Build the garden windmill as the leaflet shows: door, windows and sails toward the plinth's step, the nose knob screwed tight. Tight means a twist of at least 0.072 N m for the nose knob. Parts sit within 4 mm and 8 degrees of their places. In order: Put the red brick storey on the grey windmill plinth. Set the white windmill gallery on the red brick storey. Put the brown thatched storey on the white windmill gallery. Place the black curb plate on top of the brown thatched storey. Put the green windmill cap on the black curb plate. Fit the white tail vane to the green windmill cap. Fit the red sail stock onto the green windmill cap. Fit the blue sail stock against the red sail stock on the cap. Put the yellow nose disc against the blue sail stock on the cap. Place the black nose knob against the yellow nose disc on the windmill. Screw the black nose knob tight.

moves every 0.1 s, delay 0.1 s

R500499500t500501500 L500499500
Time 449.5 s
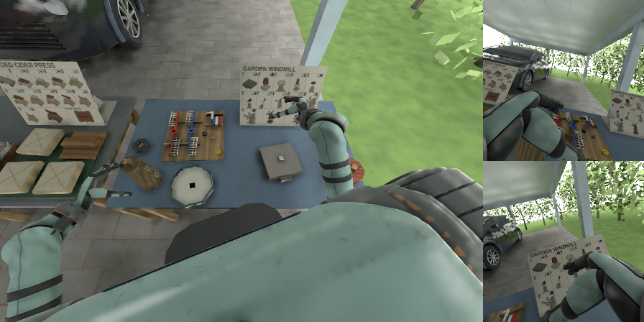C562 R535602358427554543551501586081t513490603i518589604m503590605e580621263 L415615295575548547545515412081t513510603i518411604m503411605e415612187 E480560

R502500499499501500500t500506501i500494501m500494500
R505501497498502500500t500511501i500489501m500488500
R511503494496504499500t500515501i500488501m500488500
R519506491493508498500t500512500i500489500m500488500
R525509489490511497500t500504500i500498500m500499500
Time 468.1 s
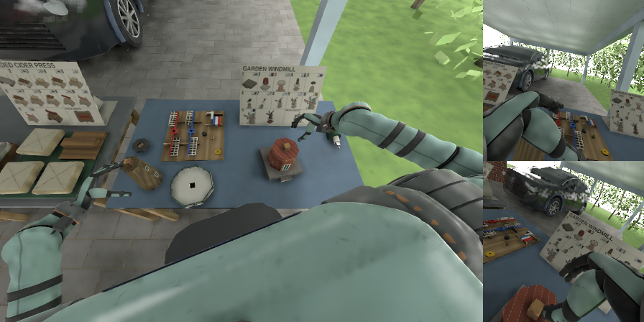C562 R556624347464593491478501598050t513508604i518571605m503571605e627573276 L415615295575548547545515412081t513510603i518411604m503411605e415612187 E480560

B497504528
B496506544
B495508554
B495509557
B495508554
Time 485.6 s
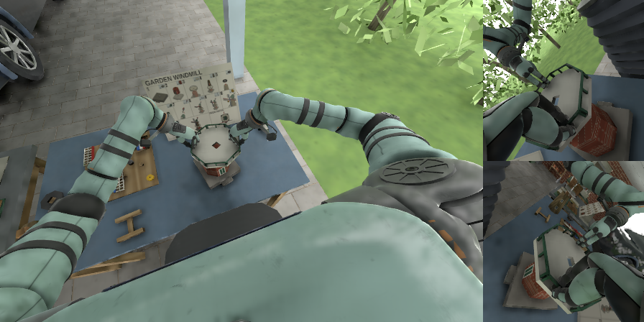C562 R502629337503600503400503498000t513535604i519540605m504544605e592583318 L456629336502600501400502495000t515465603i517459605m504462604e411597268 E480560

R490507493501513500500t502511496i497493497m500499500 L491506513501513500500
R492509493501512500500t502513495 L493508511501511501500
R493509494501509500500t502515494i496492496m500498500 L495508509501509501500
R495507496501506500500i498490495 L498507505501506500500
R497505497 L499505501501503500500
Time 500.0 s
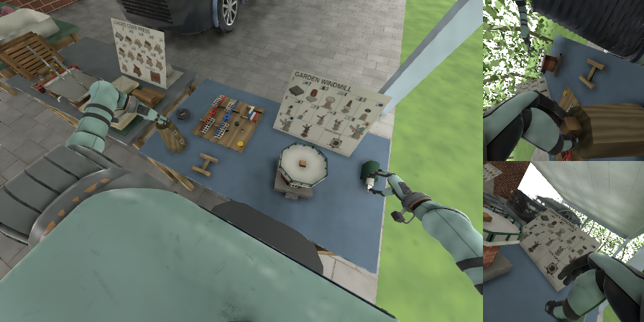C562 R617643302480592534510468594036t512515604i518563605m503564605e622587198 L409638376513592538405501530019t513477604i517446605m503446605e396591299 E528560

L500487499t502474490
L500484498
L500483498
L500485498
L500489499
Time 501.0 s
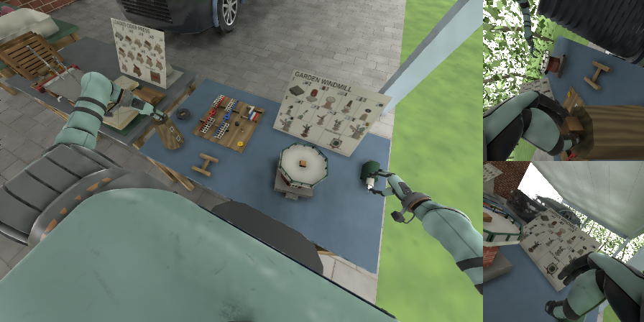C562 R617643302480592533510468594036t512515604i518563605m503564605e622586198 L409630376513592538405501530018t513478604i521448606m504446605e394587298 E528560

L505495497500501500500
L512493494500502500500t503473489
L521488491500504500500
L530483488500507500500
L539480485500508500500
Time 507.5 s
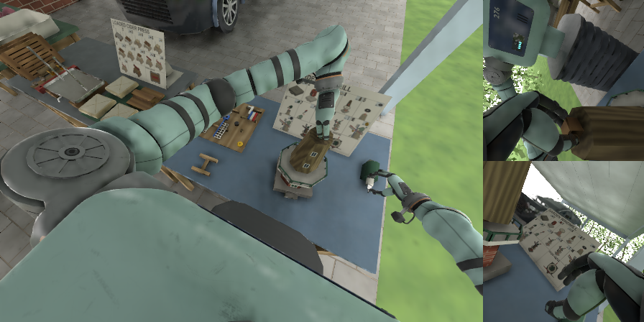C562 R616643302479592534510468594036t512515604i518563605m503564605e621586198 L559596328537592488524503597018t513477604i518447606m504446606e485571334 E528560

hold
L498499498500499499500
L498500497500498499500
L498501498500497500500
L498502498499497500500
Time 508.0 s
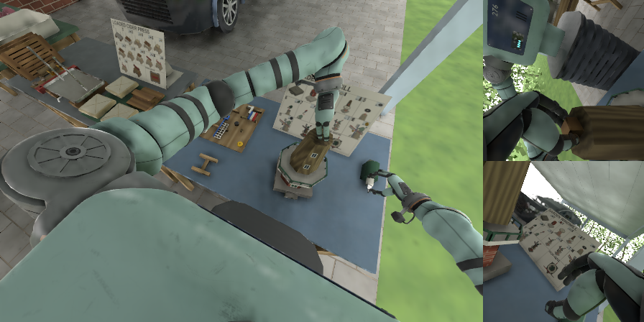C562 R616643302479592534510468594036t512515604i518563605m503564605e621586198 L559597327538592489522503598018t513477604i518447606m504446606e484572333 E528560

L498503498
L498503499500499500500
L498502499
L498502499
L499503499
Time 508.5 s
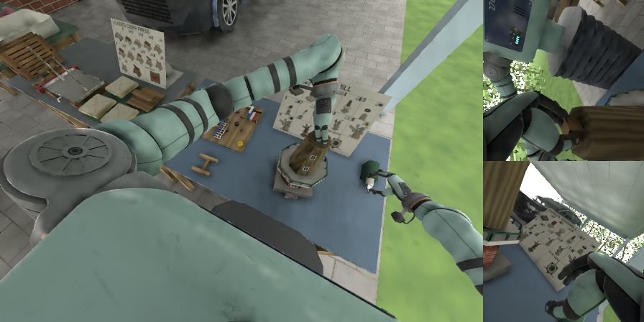C562 R616643302479592534510468594036t512515604i518563605m503564605e621586198 L559600327538592489519504598018t513477604i518447606m504446606e483575333 E528560

L499502499
L498501499
L498501499
L498497499t504473489
hold
hold
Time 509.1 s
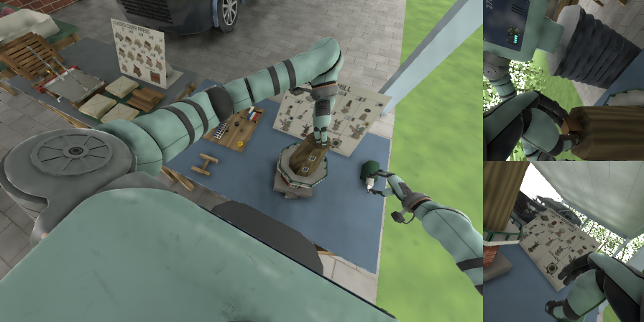C562 R616643302479592534510468594036t512515604i518563605m503564605e621586198 L559601327538592489519504598018t513478604i518447606m504446605e483575333 E528560

hold
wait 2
R498494499 Lt503478493i499516494m500507497
R499489499 Lt501491498i499506498m500503499
R499483500 L497495500t500501500i500499500m500499500
R499477500 L494489500t500501500
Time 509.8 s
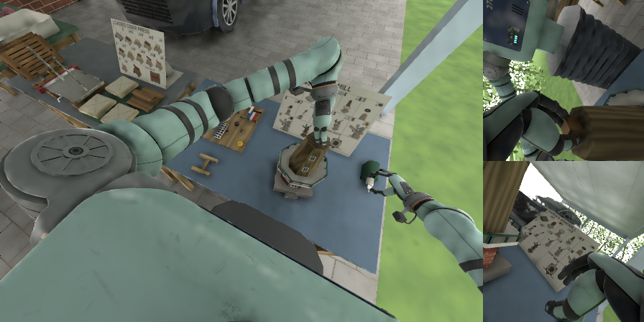C562 R616641302479592534510468594036t512515604i518563605m503564605e621585197 L559601327538592489519504598019t514478604i519447606m504446605e483575332 E528560

R498474499 L489482503500499500500t500501500i500498500m500498500
R498474499 L483479507499497501500t500499500i500500499m500499500
R498480500 L478483511497493502500t500502500i500495500m500497500
R498487500 L475488515496490503500t499507500i500491500m500492500
R498493500 L472495518495487504500t499512500i499486500m500487500
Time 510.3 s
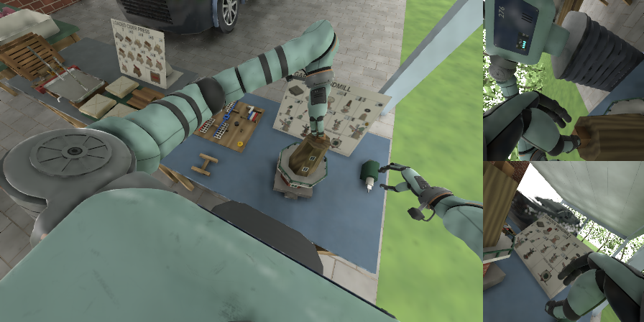C562 R617630302480592534510468594036t512515604i518563605m503564605e624579196 L553593330537592490513506599023t514480605i518445605m504444606e476572337 E528560

L469502519494484504500t499516500i499483500m500485500
L468505519494483504500t500518500i499482500m499484500
L468505520494483504500t500518500i500482500m499481500
L469505520494483504500t500515498i500487499m500482499
L470504520494484505500i500492498
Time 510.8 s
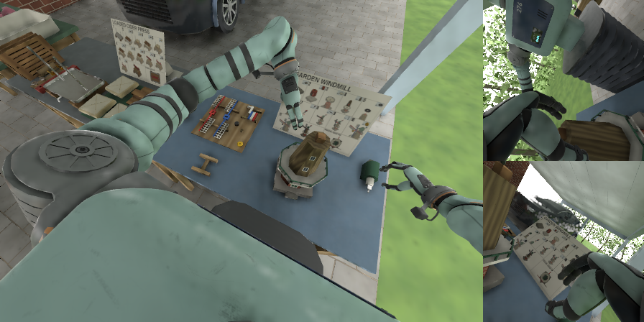C562 R617628302479592534510468594036t512515604i518563605m503564605e624579195 L538594339534594491486515598061t513498605i518424606m504426606e457575339 E528560

L470504520495484505500t500504499i500496499
L470504520495483504500m500498500
L470505520495482504500t501501500
L470505520496483504500t500501500i500497499
L470505519496483504500
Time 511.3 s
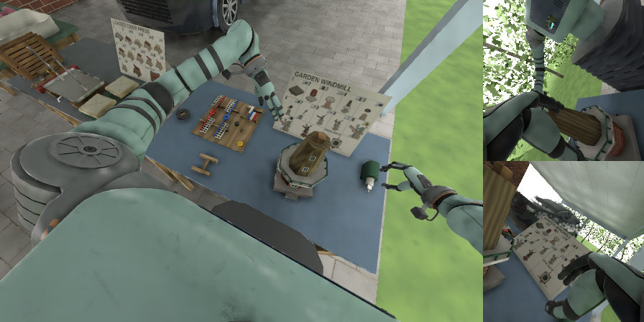C562 R617628302479592534510468594036t512515604i518563605m503564605e624579195 L520597352529595491450523584081t513510603i518413605m504410605e440576338 E528560

L470505519496483504500
L470504520496483504500
L470503521496482504500e480500493
L471504520496482504500
L470505519496483504500
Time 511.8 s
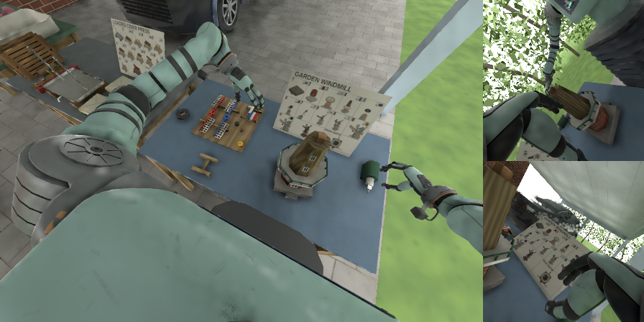C562 R617628302479592534510468594036t512515604i518563605m503564605e625579195 L503601363524597492424524560081t513511603i518411604m504410605e426576334 E528560

L470504519497483504500
L471504519497483504500
L473504517497484503500
L477503515498486503500
L484501510499490502500
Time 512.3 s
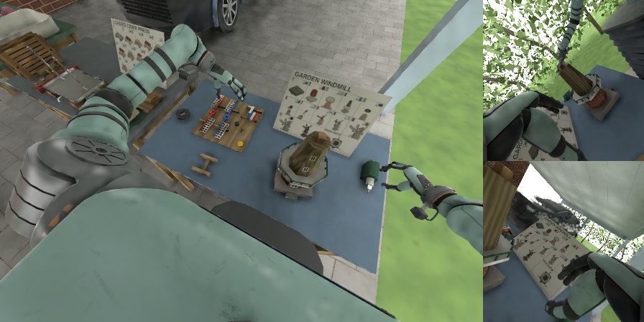C562 R617628302479592534510468594036t512515604i518563605m503564605e625579195 L487604374520598492407522530081t513511603i518411604m504410605e415574329 E528560

L491499506500495501500
L496499502500498501500
L499499500
hold
hold
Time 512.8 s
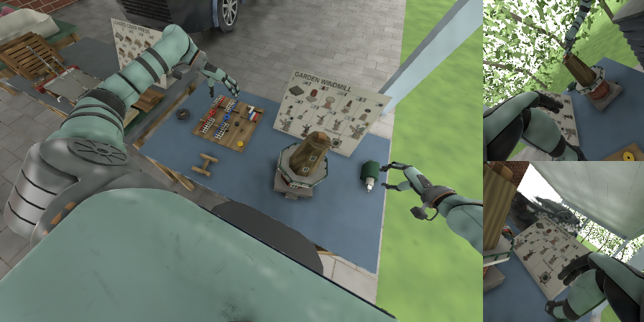C562 R617628302479592534510468594036t512515604i518563605m503564605e625579195 L482604378519598493404520520081t513511603i518411604m504410605e413573328 E528560

hold
hold
L500499498
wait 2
R500499499 L500499499
R499502499e501503501 L500502499e501504501
R499507499e502506502 L500508498e501510501
R499513500e503511502 L500514499e500517501
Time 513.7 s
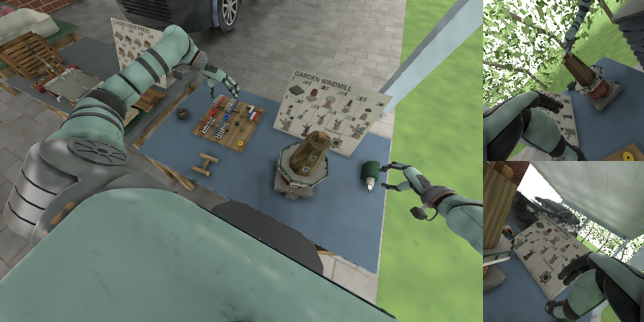C562 R617629302480592533510468594036t512515604i518563605m503564605e625578195 L482605377519598493404520520081t513511603i518411604m504410605e413573328 E528560

R499518500e504515503 L500518500e500521502
R499523499e504518503 L500523499499500500500e500524502
R500524499500500500500e503519503 L500525499e500524501
R500521499e503518503 L500521499e499522501
R499518499500500500500e503517503 L500518499e499521502
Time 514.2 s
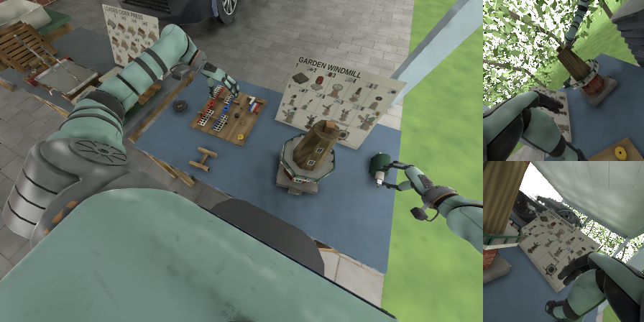C564 R615630299479592533510468594036t512515604i518563605m503564605e625577193 L480607374518598492404520520081t513511603i518411604m504410605e411575325 E528560

R499517499e503517502 L499517499e498520502
R500517499e504517502 L499517499e498520502
R500519499e504518502 L500518499e498521503
R499520499e504519502 L500519499e498521503
R499521500e503519503 L499521499e498522503
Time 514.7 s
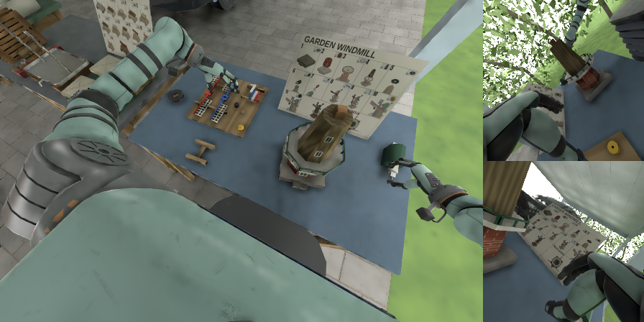C566 R612629294479592533510468594036t512515604i518563605m503564605e624572189 L478605369518598492404520520081t513511603i518411604m504410605e407573321 E528560

R500520499e503518503 L499520499e499521503
R500516499e503517502 L500517499e499519503
R499515499e503516502 L500516499e499519503
R499517499e504517502 L499517499e498519503
R500518499e504518502 L499517499e498520503
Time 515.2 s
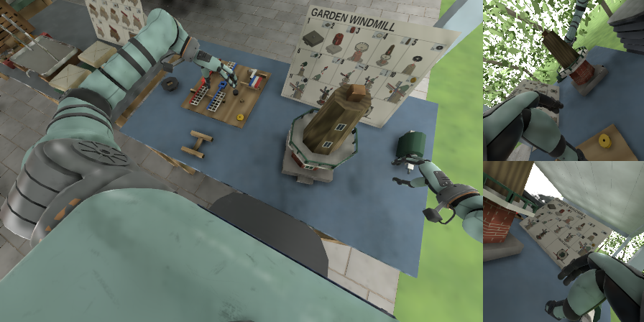C568 R609628288479592533510468594036t512515604i518563605m503564605e623570184 L474604363519598493404520520081t513511603i518411604m504410605e402571316 E528560

R499518499e504518502 L500517499e498520503
R499515500e504516502 L500515499e497518503
R499511499e505514502 L499511498e497516504
R500505499e504508501 L499505498501500500500e497511503
Re502502501 L499500499
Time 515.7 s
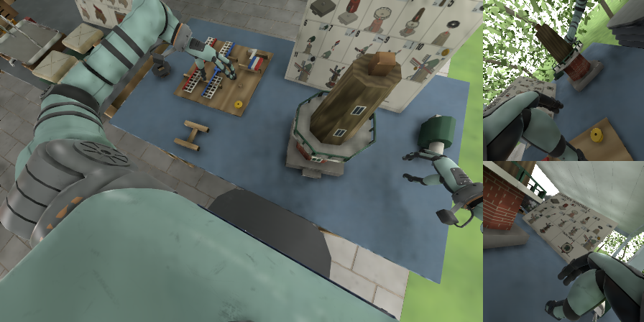C571 R605623282479592533509468594036t512515604i518563605m503564605e621565178 L470599356518598493404519519081t513511603i518411604m504410605e396567310 E528560

R499498499
hold
R499500499
hold
E499497
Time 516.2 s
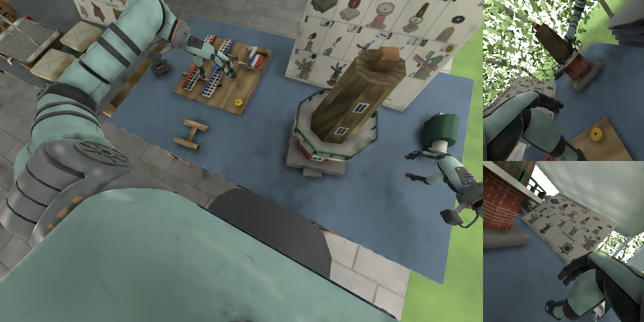C571 R605622282479592533509468594036t512515604i518563605m503564605e622565178 L470598356518598494404519519081t513511603i518411604m504410605e395568310 E528560

E493479
E484450
E475425
L500499499 E472416
E476430
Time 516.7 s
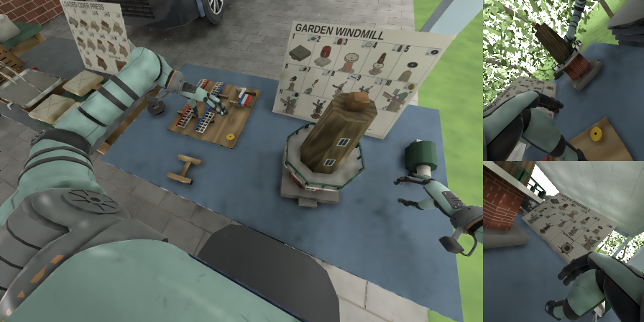C560 R601625286477592531502468595036t512515604i518563605m503564605e625567183 L461601349519598495403519512081t513511603i518411604m504410605e390570298 E524547

hold
hold
hold
hold
hold
hold
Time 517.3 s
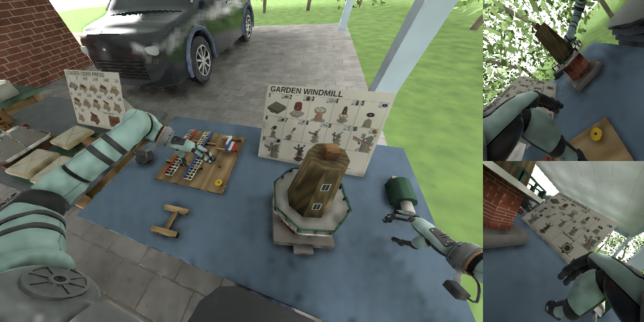C549 R597627289475592530496468595036t512515604i518563605m503564605e628570189 L453604344519598496402519506081t513511603i518411604m504410605e385573288 E520536

hold
L497500500500498500500
L494501501499496500500
L490503504499492501500
L485505506498488502500
L479505508497485503500
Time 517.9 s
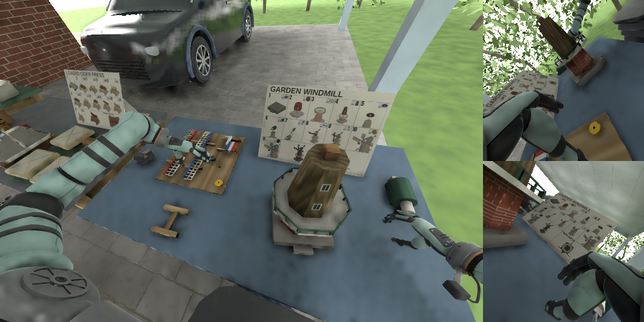C549 R597628289475592530496468595036t512515604i518563605m503564605e628570189 L450605345519598496402518496081t513511603i518411604m504410605e384573286 E520536

L475506510497483503500
L472506513498482503500
L470505515498482503500
L468504516498482503500
L466504516498482503500
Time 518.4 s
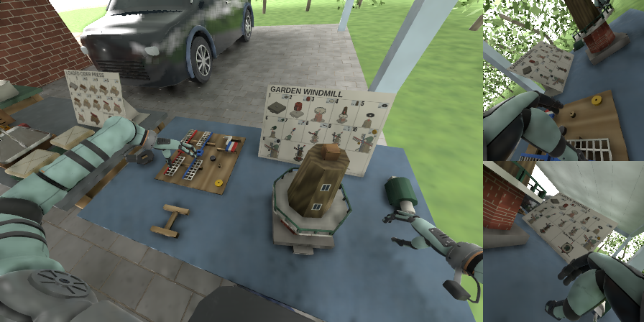C549 R597627290475592530496468595036t512515604i518563605m503564605e628570189 L435609352515599496408512463081t513511603i518411604m504410605e380570281 E520536

L465504515499482503500
L465505514499482504500
L466504514499482504500
L467504514499482503500
L467503514499482503500
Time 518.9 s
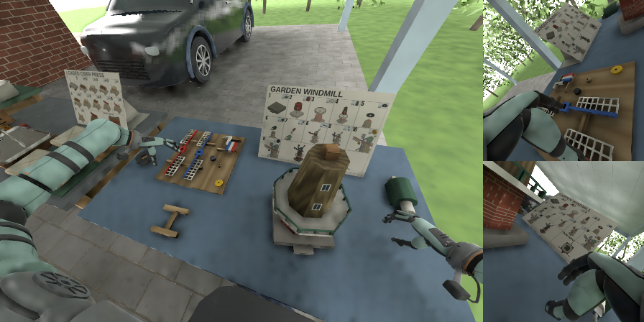C549 R597627290475592530496468595036t512515604i518563605m503564605e628570189 L417612360511599497423506436081t513511603i518411604m504410605e377566278 E520536

L466503513499482503500
L467504514499482503500
L468504515499482503500
L467503516500481504500
L466503516500481504500
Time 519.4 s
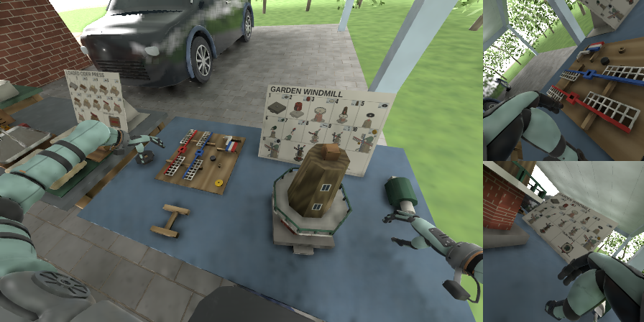C549 R597628290475592530496468595036t512515604i518563605m503564605e628570189 L397615369507600497453501412081t513511603i518411604m504410605e377564279 E520536

L467502517500482503500
L468501517501482503500
L470501515501484503500
L474501512500486503500
L482500509500490502500
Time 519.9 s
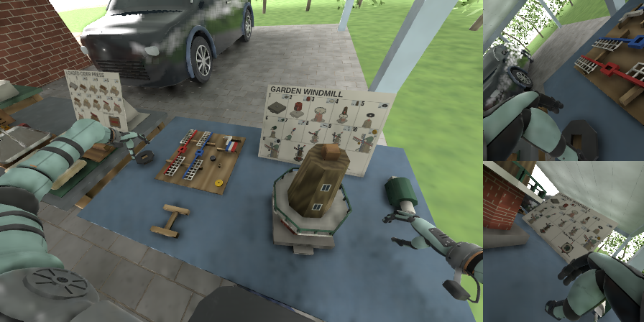C549 R597628290475592530496468595036t512515604i518563605m503564605e628570189 L379617378503600498484499401081t513511603i518411604m504410605e381565284 E520536

L490499505501494502500
L496499501
hold
hold
L500498500500500500500
hold
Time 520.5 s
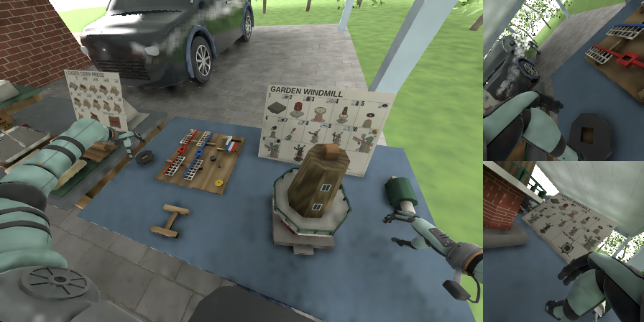C549 R597628289475592530496468595036t512515604i518563605m503564605e628570189 L375617380501600499492499400081t513511603i518411604m504410605e382565287 E520536

L502500499
L503504499
L502510499
L502517499
L502521499
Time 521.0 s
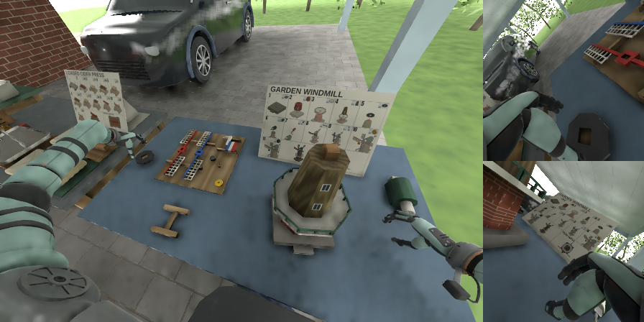C549 R597628290475592530496468595036t512515604i518563605m503564605e628570189 L375620381501600499492499400081t513511603i518411604m504410605e383567288 E520536

L501521499
L501516500
L501509500500499500500
L501503499
hold
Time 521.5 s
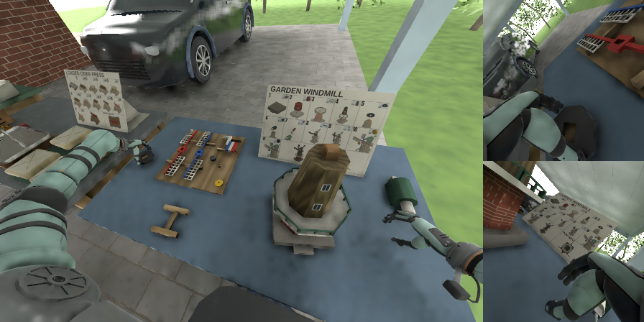C549 R597627289475592530496468595036t512515604i518563605m503564605e628570188 L376630381501600499492499400081t513511603i518411604m504410605e386573289 E520536

hold
hold
Lt500494501i500505501m500505500
hold
Lt500494501i500505501m500505500
Lt500500501i500503500m500505500
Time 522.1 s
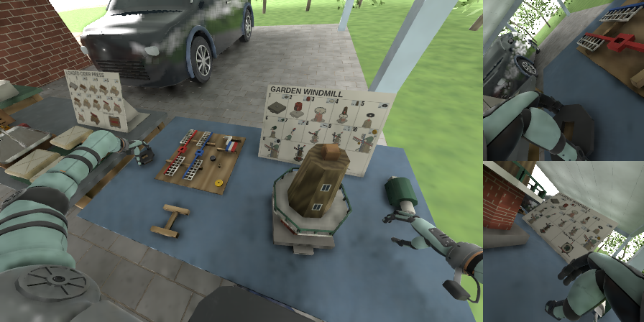C549 R597628289475592530496468595036t512515604i518563605m503564605e628570189 L376631381501600499493499400081t513509603i518414605m504413605e386573289 E520536

L500497499i500501500m500505500
L500496499t500497502i500503501m500501501
L500493499t500490502i500505501m500501500
L500488499t500485503i500510502m500502500
L500486499m500504500
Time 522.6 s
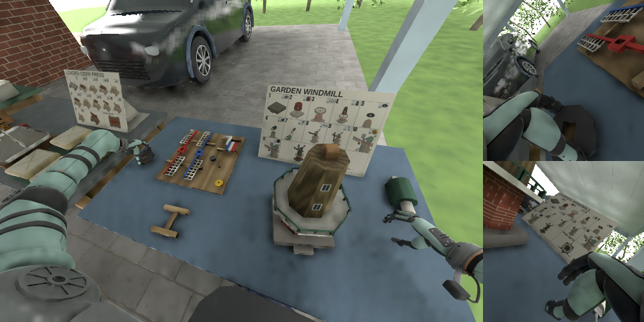C549 R597628289475592530496468595036t512515604i518563605m503564605e628570189 L376630381501600498493499400079t513508604i518416605m504417605e386572289 E520536

L500486499t500489502i500508501m500505500
L500487499t500494501
L500499499t500510498i500494499m500502500
Lt500510497i500496498m500505500
hold
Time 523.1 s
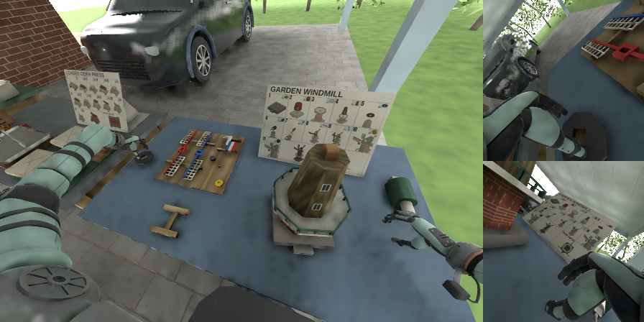C549 R597628290475592530496468595036t512515604i518563605m503564605e628570189 L376625381501600499493499400056t513493607i518426607m504422605e385570289 E520536

Lt500502498i500500499m500505500
Lt500498499i500504500m500505500
Lt500496500i500505500m500505500
Lt500494500i500505500m500505500
Lt499494500i500505500m500505500
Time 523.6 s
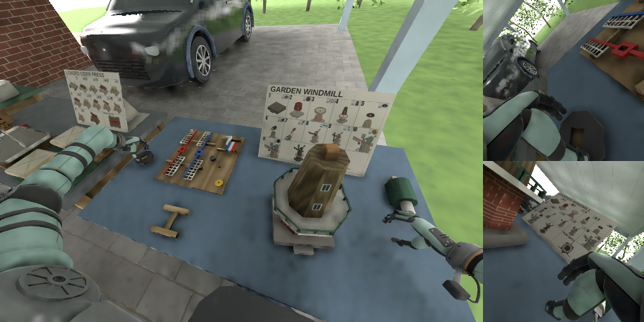C549 R597628289475592530496468595036t512515604i518563605m503564605e628570189 L376626381501600499493499400061t513500604i518425605m504428605e385570289 E520536

Lt499500500i500496500m500493500
L501496499t500508500i500489500m500486500
L500495498t500514499i500486500m500480500
L500492498t500513499i500489500m500484500
L500489498i500493499
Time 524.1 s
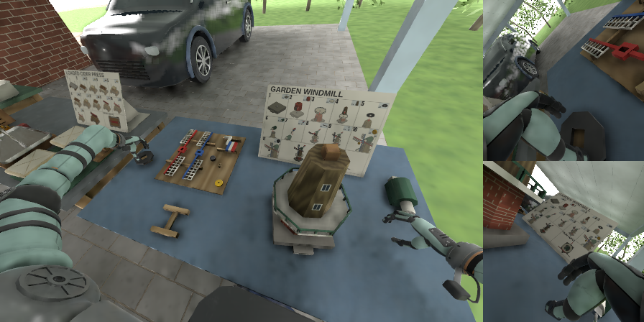C549 R597628289475592530496468595036t512515604i518563605m503564605e628570189 L376625381501600499493499400070t513502605i518419606m504420606e385570288 E520536

L500487498t500504499i500496498
L500485498
L500486498
L500488498
L500491498
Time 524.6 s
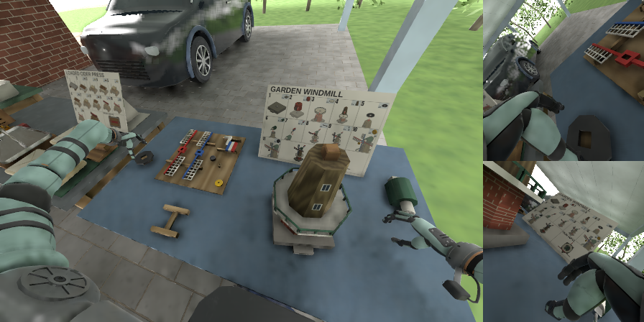C549 R597628289475592530496468595036t512515604i518563605m503564605e628570189 L376619381501600499493499400081t512510603i518414605m504410606e383566287 E520536

L500494498
hold
hold
hold
hold
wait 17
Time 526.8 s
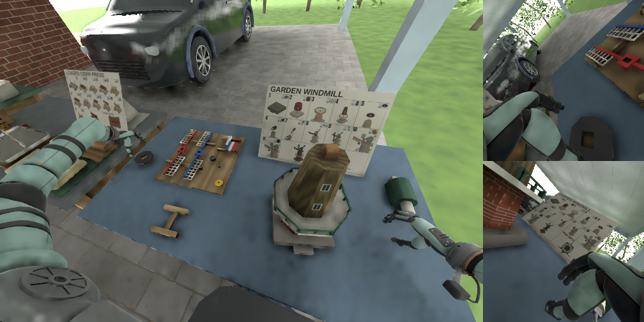C549 R597628289475592530496468595036t512515604i518563605m503564605e628570189 L376617380501600499493499400081t513511603i518413605m504410606e382565287 E520536

hold
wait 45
L500502499
L500508498
L500515497501499501500
L499520497501498501500
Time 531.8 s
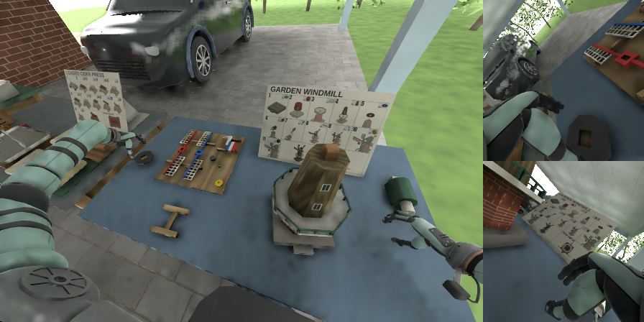C549 R597628289475592530496468595036t512515604i518563605m503564605e628570189 L376620380501600499493499400081t513511603i518412605m504410606e383566287 E520536

L499521497500498500500
L500520498
L500514499
L500506498
L500501498
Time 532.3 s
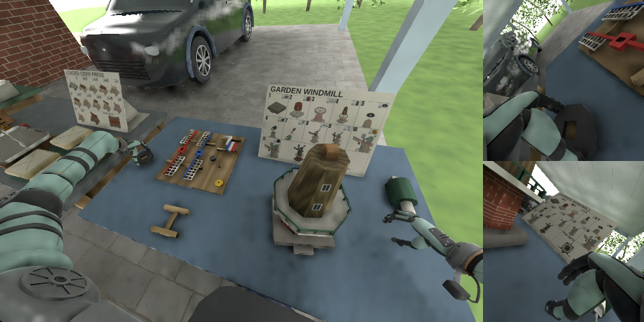C549 R597628289475592530496468595036t512515604i518563605m503564605e628570188 L375631380501600499495499400081t513511603i518412605m504410606e385572287 E520536

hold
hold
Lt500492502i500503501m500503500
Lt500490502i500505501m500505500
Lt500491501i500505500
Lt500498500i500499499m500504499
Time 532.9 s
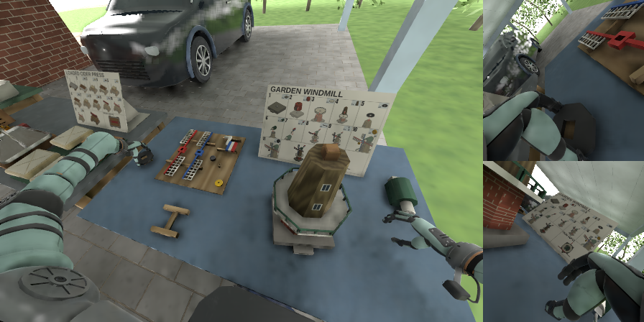C549 R597628289475592530496468595036t512515604i518563605m503564605e628570189 L375631380500600499495499400081t513506604i518414605m504412606e385573287 E520536

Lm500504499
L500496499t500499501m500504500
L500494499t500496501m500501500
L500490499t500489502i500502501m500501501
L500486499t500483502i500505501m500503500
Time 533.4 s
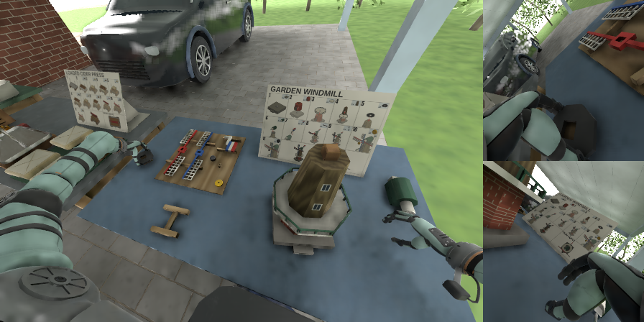C549 R597628289475592530496468595036t512515604i518563605m503564605e628570189 L375630380500600499495499400079t513508604i518415606m504417605e385572287 E520536

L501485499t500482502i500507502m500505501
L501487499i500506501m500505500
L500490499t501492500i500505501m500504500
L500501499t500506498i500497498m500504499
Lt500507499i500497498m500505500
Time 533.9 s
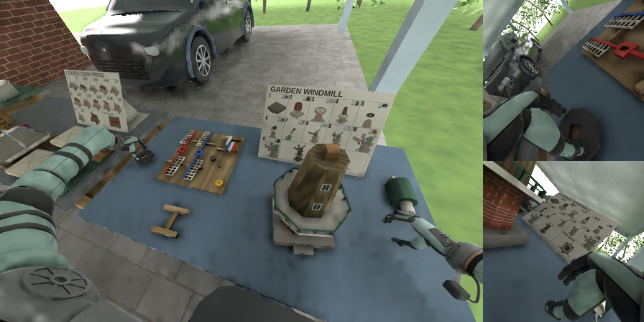C549 R597628289475592530496468595036t512515604i518563605m503564605e628570189 L375624380500600499495499400054t513489606i517423607m504422606e383569286 E520536

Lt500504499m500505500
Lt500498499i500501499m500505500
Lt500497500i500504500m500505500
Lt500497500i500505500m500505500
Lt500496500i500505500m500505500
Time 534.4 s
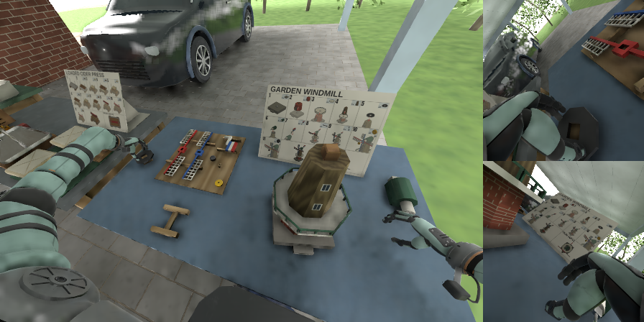C549 R597628289475592530496468595036t512515604i518563605m503564605e628570189 L375626380500600499495499400054t513491605i517422605m504429605e383570287 E520536

Li500504500m500505500
L500497499t500508500i500498500m500492500
L500496499t500515500i500492500m500485500
L501494498t500518500i500489500m500480500
L500492498t500515498i500487498m500484499
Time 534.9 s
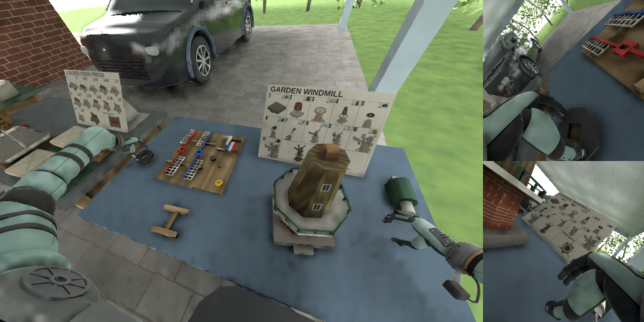C549 R597628289475592530496468595036t512515604i518563605m503564605e628570189 L375625380500600499495499400058t513495605i517424606m504426606e383570287 E520536

L499489498t500509498
L500486498i500495499m500496500
L501486498
L501487498
L500489498
